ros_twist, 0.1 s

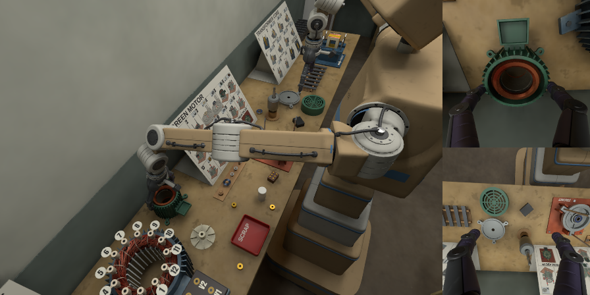R 283 -227 219, 1 0 -100, 0 100 0, 126, tips 0 -72 146, 0 72 146. L 571 438 91, 19 0 -98, -1 100 0, 105, tips 0 61 147, 0 -60 147. Base. Camera 99 709 862, 38 -54 -76, -87 -49 -9

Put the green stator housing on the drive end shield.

right_twist: {linear: {x: 0.000, y: 0.000, z: 0.000}, angular: {x: 0.00, y: 0.00, z: 0.00}}
right_gripper: {position: 0.126}
right_thumb: {thumb_x: 0.000, thumb_y: 0.000, thumb_z: 0.000}
right_index: {index_x: 0.000, index_y: 0.000, index_z: 0.000}
left_twist: {linear: {x: 0.000, y: 0.000, z: 0.000}, angular: {x: 0.00, y: 0.00, z: 0.00}}
left_gripper: {position: 0.093}
left_thumb: {thumb_x: 0.000, thumb_y: 0.250, thumb_z: 0.000}
left_index: {index_x: 0.000, index_y: -0.400, index_z: 0.029}
cmd_vel: {linear: {x: 0.000, y: 0.000}, angular: {z: 0.00}}
